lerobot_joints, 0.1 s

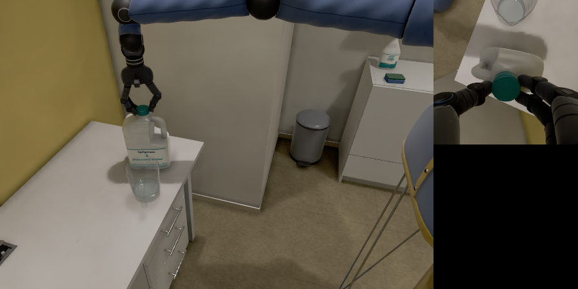R joints 89 20 -95 43 -85 3 89, 1026 -271 270, 1 1 -100, 91 40 1, 36, tips 0 -31 176, 15 28 178, -15 26 177. Torso joints 825. Camera 462 630 923, 22 -74 -63, -96 -29 0
{"j1.pos": 88.7, "j2.pos": 20.3, "j3.pos": -94.8, "j4.pos": 43.0, "j5.pos": -84.9, "j6.pos": 3.0, "j7.pos": 89.2, "grip.pos": 24, "thumb_x.pos": 0.0, "thumb_y.pos": -31.3, "thumb_z.pos": 175.6, "index_x.pos": 15.2, "index_y.pos": 28.4, "index_z.pos": 177.6, "middle_x.pos": -15.2, "middle_y.pos": 25.8, "middle_z.pos": 176.6, "t1.pos": 824.8}

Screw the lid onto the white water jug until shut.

{"j1.pos": 88.7, "j2.pos": 20.3, "j3.pos": -94.7, "j4.pos": 43.2, "j5.pos": -85.0, "j6.pos": 3.0, "j7.pos": 89.2, "grip.pos": 14, "thumb_x.pos": 0.0, "thumb_y.pos": -2.9, "thumb_z.pos": 164.8, "index_x.pos": 15.2, "index_y.pos": 7.0, "index_z.pos": 170.6, "middle_x.pos": -15.2, "middle_y.pos": 7.0, "middle_z.pos": 170.3, "t1.pos": 824.9}
